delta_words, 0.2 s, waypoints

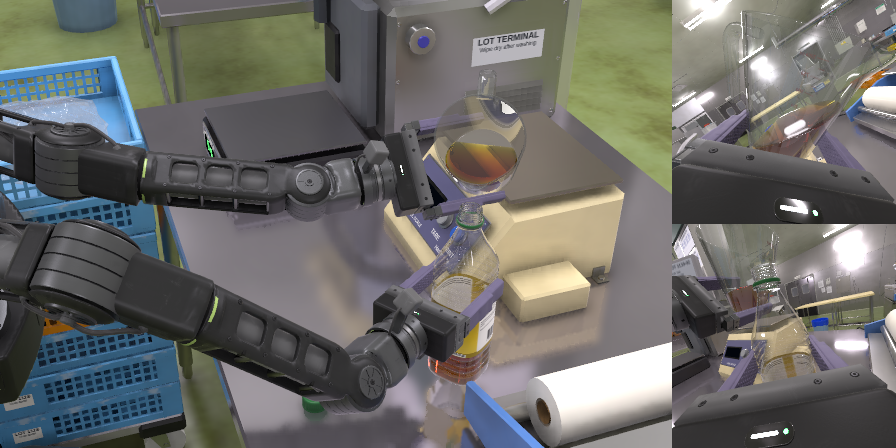R 170 737 990, 62 -1 79, 79 0 -62, 79. L 205 630 1134, 97 -6 25, 22 70 -68, 107. Camera 895, -1 55 84, 100 1 0

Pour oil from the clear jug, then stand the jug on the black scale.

R right 0 tipaway 0 close 3 L left 1 up 3 near 2 tipaway 1 close 10
